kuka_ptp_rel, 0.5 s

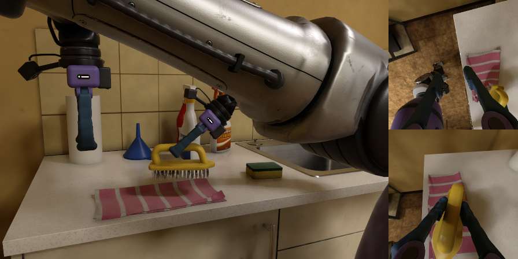R joints 90 -15 -91 56 -80 42 0, 519 293 118, 15 73 -66, 93 -33 -15, 24. L joints 0 112 6 103 113 -91 107, 383 502 185, 0 0 -100, 100 5 0, 45. Torso joints 229. Camera -151 501 287, 92 -35 -17, -35 -94 1

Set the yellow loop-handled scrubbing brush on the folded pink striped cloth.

R: PTP_REL {A1 -6.99, A2 -4.22, A3 4.86, A4 -9.21, A5 5.35, A6 2.46, A7 -19.83}
R: GRIP(14.4)
L: PTP_REL {A1 -0.09, A2 0.04, A3 0.06, A4 -0.03, A5 0.02, A6 0.03, A7 -0.01}
